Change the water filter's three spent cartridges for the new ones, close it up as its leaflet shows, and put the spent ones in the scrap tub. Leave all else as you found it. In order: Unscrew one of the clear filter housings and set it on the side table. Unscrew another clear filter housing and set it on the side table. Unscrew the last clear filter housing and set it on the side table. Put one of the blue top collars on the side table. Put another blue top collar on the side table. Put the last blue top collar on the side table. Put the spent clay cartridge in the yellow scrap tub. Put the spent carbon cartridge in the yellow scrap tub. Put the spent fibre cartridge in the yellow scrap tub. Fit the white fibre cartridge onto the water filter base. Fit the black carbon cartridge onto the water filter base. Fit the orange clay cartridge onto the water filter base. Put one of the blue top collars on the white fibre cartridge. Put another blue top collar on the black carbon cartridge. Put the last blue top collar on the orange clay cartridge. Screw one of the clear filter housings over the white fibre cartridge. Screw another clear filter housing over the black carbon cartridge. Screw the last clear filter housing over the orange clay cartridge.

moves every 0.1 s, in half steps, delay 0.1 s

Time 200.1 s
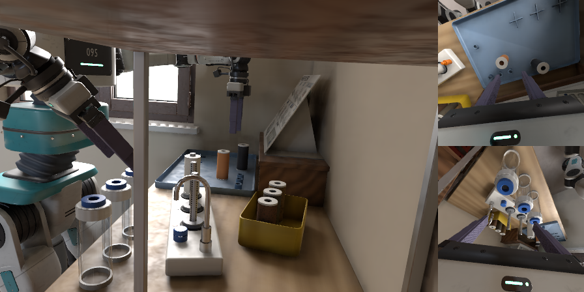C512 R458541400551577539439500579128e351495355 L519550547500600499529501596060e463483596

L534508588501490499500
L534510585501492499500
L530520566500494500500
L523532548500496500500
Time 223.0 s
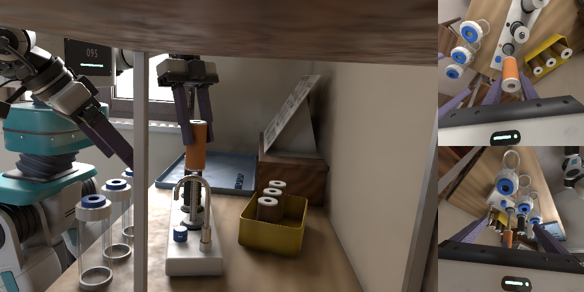C512 R458541400551577539439500579128e351496355 L491536422521594473579500562044e473472515

hold
hold
L500498497496500499500
L500500494
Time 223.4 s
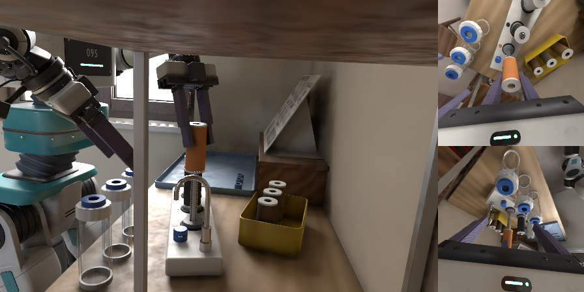C512 R458541400551577539439500579128e351496355 L491537422521594473579500562044e474472515

L499504496499500499500
L499506499
L500506500
L500506500
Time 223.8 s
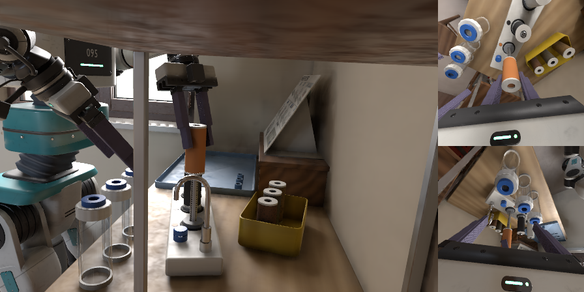C512 R458541400551577539439500579128e351496355 L491537421522593472579500562044e474472516

L500504500
L497504500
hold
hold
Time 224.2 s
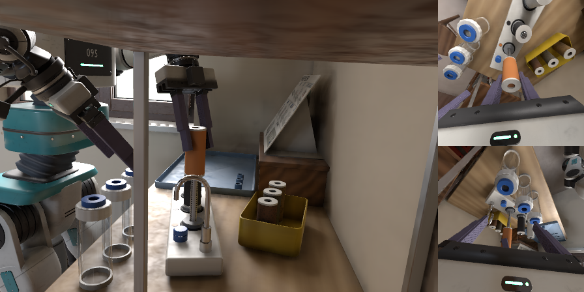C512 R458541400551577539439500579128e351496355 L491539422522593472579500562044e474473516

hold
L499508499
L500518497
L500528497
L499536499
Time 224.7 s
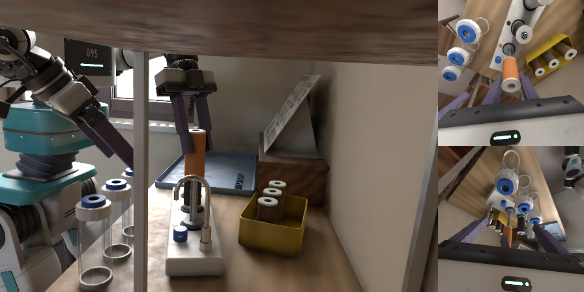C512 R458541400551577539439500579128e351496355 L491541421522593472579500562044e474474515

L499540499
L499540499
L499540499
L499538499
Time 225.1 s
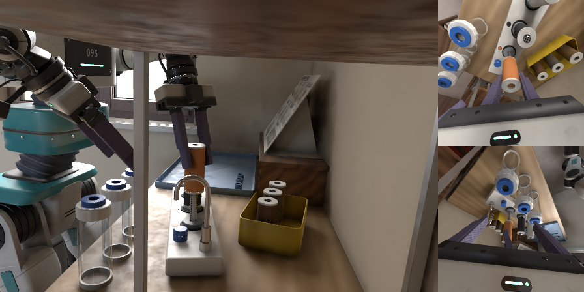C512 R458541401551577539439500579128e351496355 L491549421522593472579500562044e475478515

L499536499
L499538499e501512499
L499540499
L499538499
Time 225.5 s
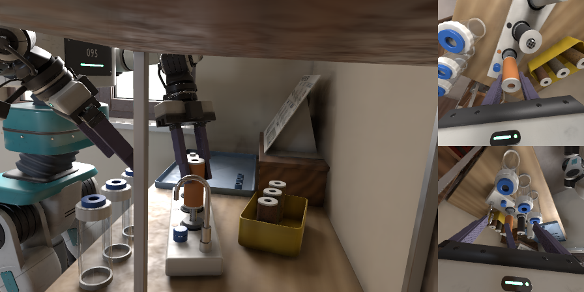C512 R458541401551577539439500579128e351496355 L491558422522593472579500562044e475482514

L499532499
L497524500
L499516499
L500510500
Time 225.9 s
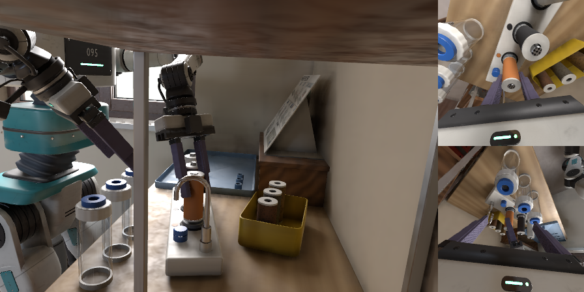C512 R458541400551577539439500579128e351496355 L491565422522593472579500562044e475485514

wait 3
L499506501
L499510501
hold
hold
L500506500
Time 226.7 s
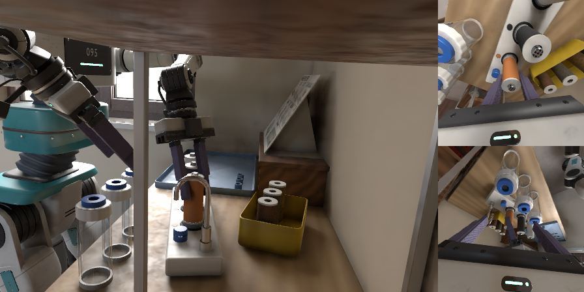C512 R458541401551577539439500579128e351496355 L491566422522593472579500562044e476486514

L500504500
hold
hold
L500504500499500499516
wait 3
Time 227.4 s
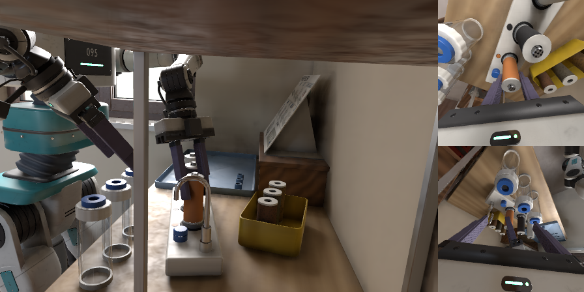C512 R458541401551577539439500579128e351496355 L491566421522593471579500562050e476486514

L501500501500500500500
hold
hold
hold
L500490500
